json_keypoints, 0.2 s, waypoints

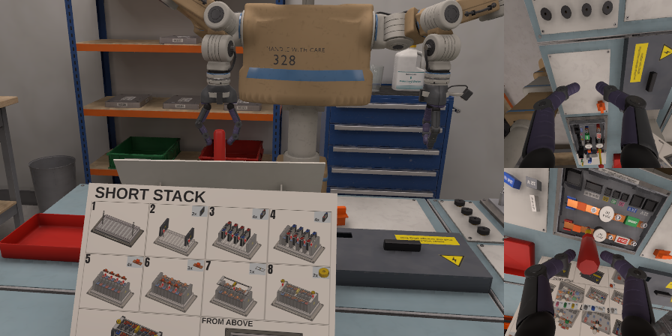R 394 -211 218, -1 0 -100, -25 97 0, 38, tips 0 -28 146, 0 27 147. L 348 332 226, 0 0 -100, 100 0 0, 24, tips 0 20 146, 0 -20 146. Base. Camera 1551 25 537, -94 -12 -32, -13 99 1
{"right": {"points": [395.3, -210.0, 338.3, 401.6, -238.7, 218.3, 387.0, -182.3, 218.2], "thumb": [0.0, -27.6, 145.9], "index": [0.0, 27.3, 146.6]}, "left": {"points": [347.6, 332.0, 345.7, 369.6, 331.8, 225.7, 325.4, 332.0, 225.7], "thumb": [0.0, 20.3, 145.7], "index": [0.0, -20.4, 146.2]}, "base": [0.0, 0.0, 0.000]}

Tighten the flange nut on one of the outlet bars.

{"right": {"points": [394.9, -209.8, 338.3, 415.0, -231.2, 218.3, 373.8, -189.5, 218.3], "thumb": [0.0, -28.2, 145.8], "index": [0.0, 27.6, 146.5]}, "left": {"points": [347.5, 331.7, 345.7, 369.6, 331.6, 225.7, 325.3, 331.8, 225.8], "thumb": [0.0, 20.4, 145.6], "index": [0.0, -20.5, 146.1]}, "base": [0.0, 0.1, 0.000]}
